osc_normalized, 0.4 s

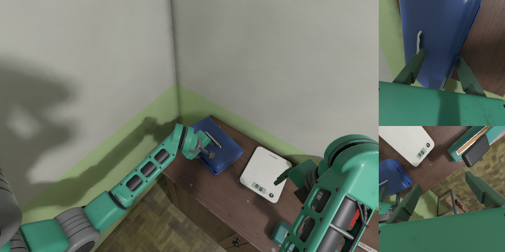R 548 47 280, 0 0 -100, 0 -100 0, 104. L 472 377 90, 48 8 -88, -86 -15 -48, 70. Base. Camera 233 64 812, 27 52 -81, 89 -46 0

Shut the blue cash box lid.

[0.000, 0.000, 0.000, 0.000, 0.000, 0.000, -1.00, -0.016, -0.005, -0.038, 0.000, 0.000, 0.000, -0.34, 0.000, 0.000, 0.000]
